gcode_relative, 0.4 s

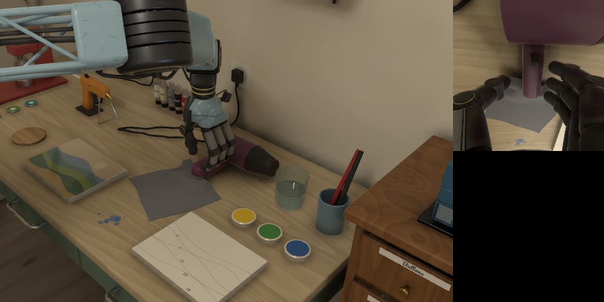R 826 -26 814, 0 -1 -100, 0 -100 1, 61, tips 0 -43 176, 30 41 178, 0 41 178, -30 41 178. Camera 40 -830 1534, 62 57 -53, 69 -73 2

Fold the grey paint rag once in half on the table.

G91 G1 X0.0 Y0.2 Z-27.2 A0.0 B-0.2 C0.3 S62.0
